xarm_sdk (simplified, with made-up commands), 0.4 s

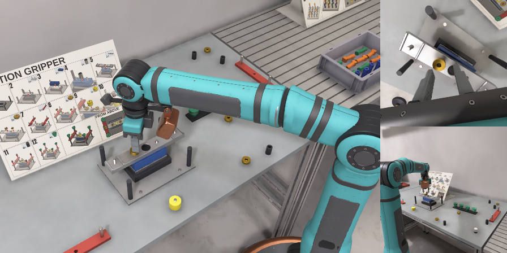R 542 292 128, 0 0 -100, 72 -70 0, 38. Base. Camera -172 696 1031, 54 -45 -72, -60 -80 4
arm.set_servo_cartesian([542.4, 292.4, 128.4, -179.8, -0.2, 45.8])
arm.set_gripper_position(290)
base.move(0.0, 0.0, 0.0)

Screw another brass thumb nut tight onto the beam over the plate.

arm.set_servo_cartesian([544.7, 211.8, 138.5, -180.0, -0.3, 64.9])
